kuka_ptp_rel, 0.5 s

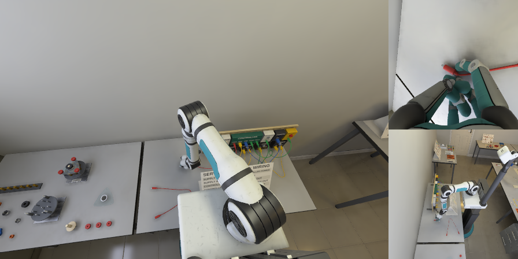R joints -20 77 108 -1 -35 -140, 512 173 819, 47 19 -86, -85 35 -39, 26, tips 0 33 87, 19 -6 147, -8 -8 125, -12 16 147, 19 4 102. Torso joints 937. Base. Camera 16 178 1874, 59 -9 -80, -14 -99 0

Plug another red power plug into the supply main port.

GRIP(25.6)
SET_index({index_x -4.0, index_y 1.6, index_z 0.6})
SET_ring({ring_x 2.0, ring_y -3.1, ring_z 0.0})
